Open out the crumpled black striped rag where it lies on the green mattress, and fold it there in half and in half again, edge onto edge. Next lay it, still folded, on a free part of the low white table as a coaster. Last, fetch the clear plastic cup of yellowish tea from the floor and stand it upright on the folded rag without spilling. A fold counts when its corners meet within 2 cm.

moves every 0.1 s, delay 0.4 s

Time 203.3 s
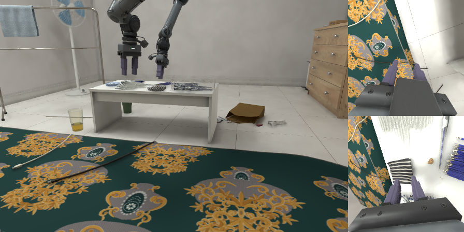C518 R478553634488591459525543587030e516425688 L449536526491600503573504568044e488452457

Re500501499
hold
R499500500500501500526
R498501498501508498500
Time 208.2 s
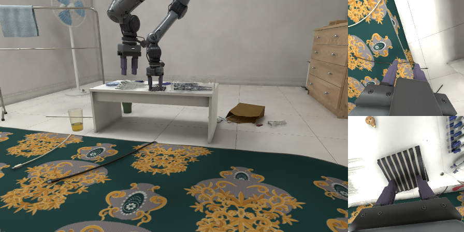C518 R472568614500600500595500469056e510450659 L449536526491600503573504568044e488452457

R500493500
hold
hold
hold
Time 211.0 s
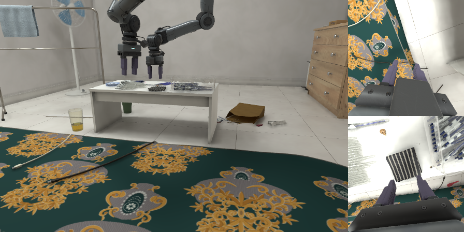C518 R472553614500600500595500469056e550469640 L449536526491600503573504568044e488452457

Re508501487
R500500500e507501487
Re505501488
Re504500488
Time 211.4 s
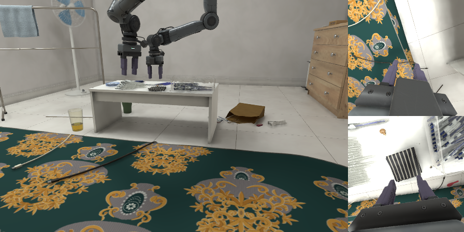C518 R472553614500600500595500469056e555470633 L449536526491600503573504568044e488452457

R501492502502497501538
R504478504505491503500
R508474509508483505500
R511483511511477507500
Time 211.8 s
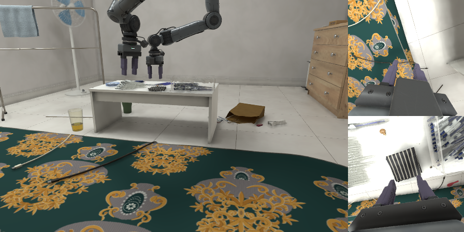C518 R473553614500600500595500469056e558471626 L449536526491600503573504568044e488452457

R511491511512474508500e506486559
R510493511512472508500
R510493508512473507500
R509494508511475507500
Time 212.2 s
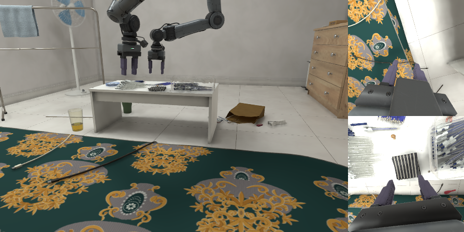C518 R475544617494599508599507488070e563469633 L449536526491600503573504568044e488451457

R508495507510477507500
R510495506511476507500e468476536
R511494506511475507500e474481523
R512494505512474507500e477486515
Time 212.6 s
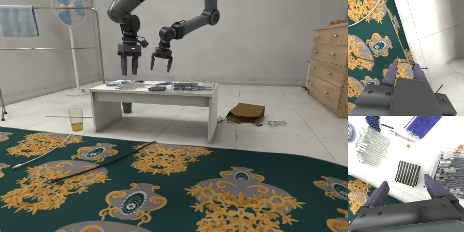C518 R479541621476595521594517530094e561461660 L449536526491600503573504568044e488451457

R511493506513473507500e478488510
R511492507513473508500
R511492508513473508500
R511493507512474508500
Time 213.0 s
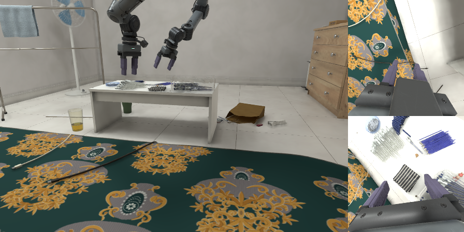C518 R483538624457587523574519565094e547450677 L449536526491600503573504568044e488452457

R511493505511476508500e514495508
R510494504509481506500e517496507
R508496502506487504500e514496505
R503498501503493502500e509498503
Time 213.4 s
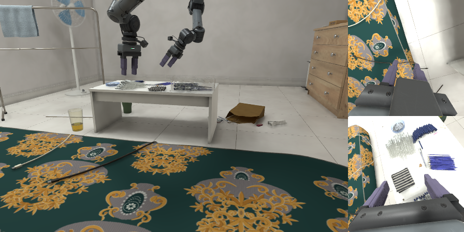C518 R488534627438577517538510592094e540445682 L449536526491600503573504568044e488451457

hold
hold
R500500499500500500500
hold
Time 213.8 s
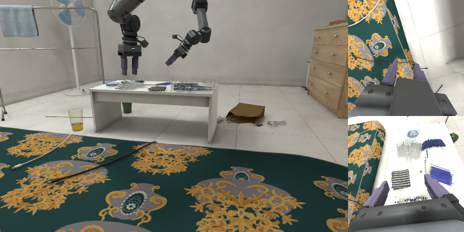C518 R492532629429570509513501599094e546443685 L449536526491600503573504568044e488452457

hold
B503502498
B508505493
B514509487
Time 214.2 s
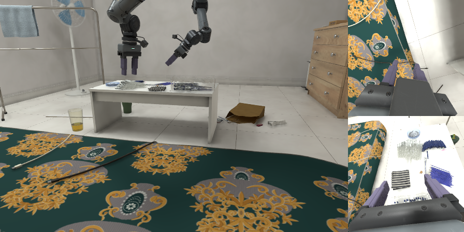C518 R492532629429570509512500599094e547443685 L449536526491600503573504568044e488452457

B520513482
B527517477
B533521472
B538524468
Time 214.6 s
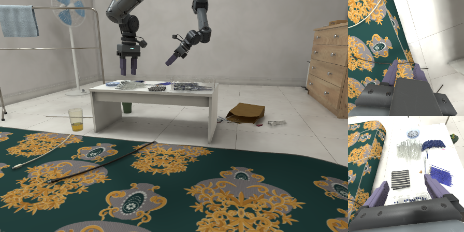C518 R491532629429570510514500599094e546443685 L447536527492600503574504567044e486452457

B542526464
B546528460
B550530456
B554532454
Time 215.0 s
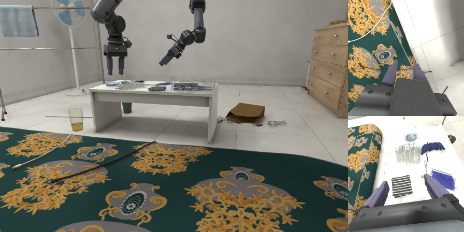C518 R482532629430570515521500598094e542443681 L430536531492600504579504561044e466452458

B556534452
B558535450
B560536448
B561536448
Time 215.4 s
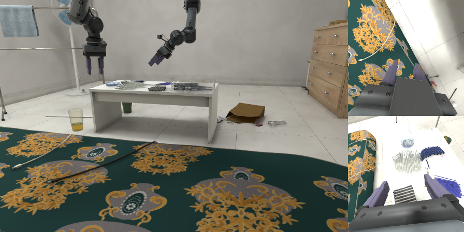C518 R467532631433570524534500594094e533443675 L403536540492600505586504551044e431452463

B560536448
B560536448
B559535449
B557534451
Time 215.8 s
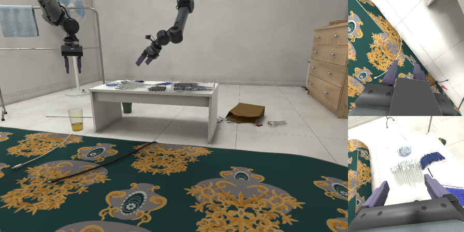C518 R448532635437570534548500588094e522443668 L371536555493600506593504537044e388452475

B554532454
B551531456
B547529459
B543526463
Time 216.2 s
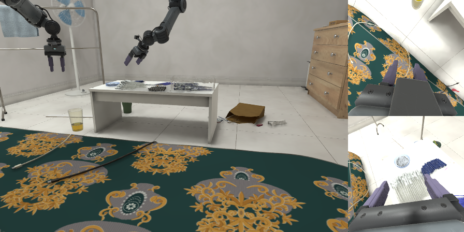C518 R431532643443570544561500579094e509443664 L342536576494600507598505522044e346452495

B538523468
B532521472
B527517476
B521513481
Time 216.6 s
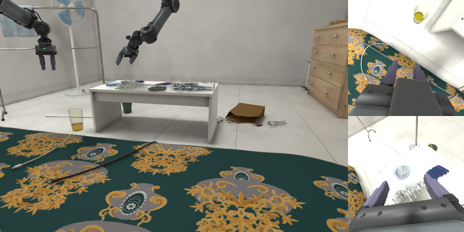C518 R418532652449570551571500570094e497443662 L321536598495600508600504508044e313452516

B515510487
B509506492
B504503496
B501505496
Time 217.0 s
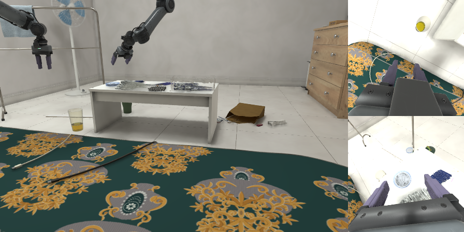C518 R410532658454570555577500564094e490443662 L309536612496600508600504500044e293452533

B502511492
B504518486
B506525481
B507532476
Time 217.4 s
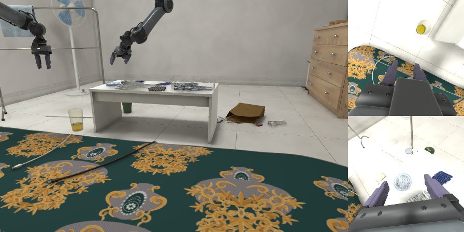C518 R408532660455570556578500563094e487443662 L306536616496600508600504498044e287452539

B509539470
B511545465
B512549462
R497500501 B513554459
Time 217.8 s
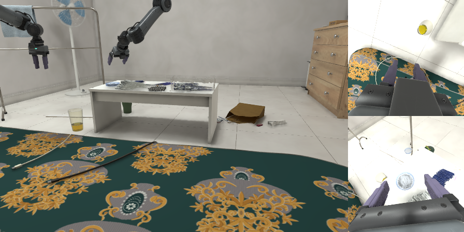C518 R404532656458570558581500559094e484443656 L300536618496600508600504493044e279452541

B515558455
B516562452
B516564450
B517566448
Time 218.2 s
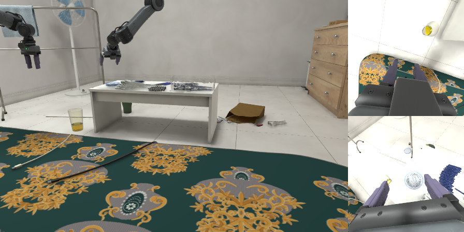C518 R393532650464570562587500550094e472443642 L285536623497600509598504483044e257452548

B518568447
B518568447
B517568447
B517567447
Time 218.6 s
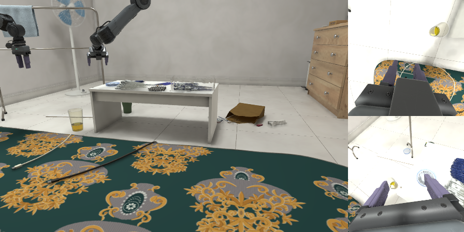C518 R376532644474570567593500536094e454443624 L265536633498600509595504468044e227452563

B517566449
B516564451
B515560453
B514556456
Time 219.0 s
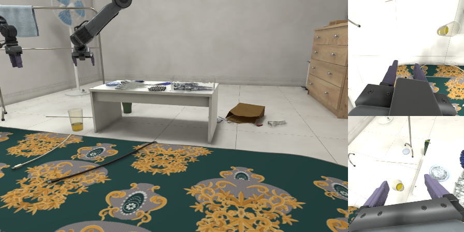C518 R357532640485570570598500520094e431443608 L246536647500600509588505453044e197452584

B513552459
B512547463
B510542468
B508536473
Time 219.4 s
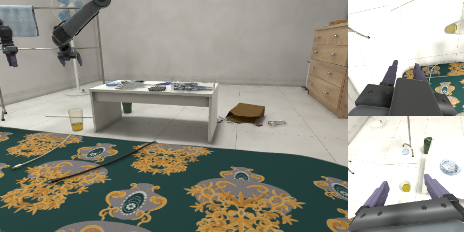C518 R339532639496570571600500506094e407443596 L230536663501600509580505440044e173452609

B506529477
B505523482
B504516488
B502508494
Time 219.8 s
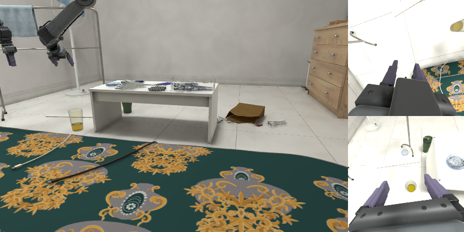C518 R326532640504570572600500495094e388443589 L221536676502600509573505432044e157452629

hold
hold
hold
hold
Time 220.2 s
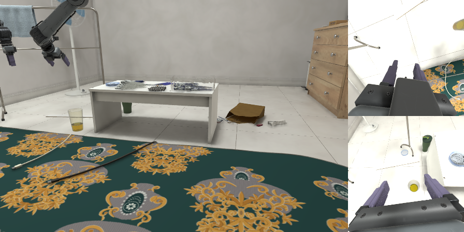C518 R320532641507570571599500490094e379443587 L217536682503600509570504428044e150452640

hold
hold
hold
hold
